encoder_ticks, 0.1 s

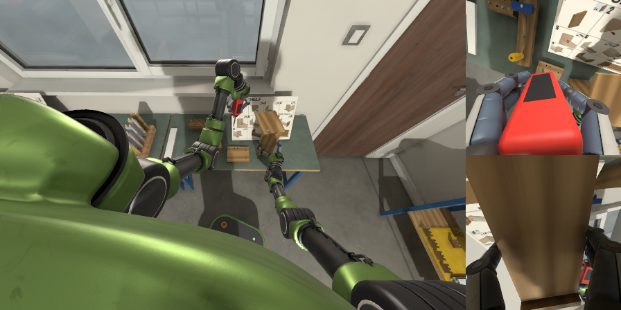R joints -23 18 34 -149 -43 67, 665 36 130, 74 68 2, -68 74 1, 116, tips 0 -69 146, 12 64 148, -12 64 147. L joints 5 32 95 27 -103 130, 648 245 352, -1 14 -99, 58 -81 -12, 35, tips 0 26 144, 12 -28 147, -12 -25 146. Torso joints 708. Base. Camera 95 27 955, 43 19 -88, 40 -92 0
1786,2255,2438,355,1564,2806,116,0,-69,146,12,64,148,-12,64,147,2109,2408,3126,2356,872,3529,35,0,26,144,12,-28,147,-12,-25,146,708,0,0,2048

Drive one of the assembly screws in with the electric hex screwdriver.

1786,2255,2437,351,1561,2807,101,0,-26,150,12,24,149,-12,23,149,2207,2381,3070,2414,920,3368,20,0,-13,124,12,6,133,-12,6,134,708,0,0,2048
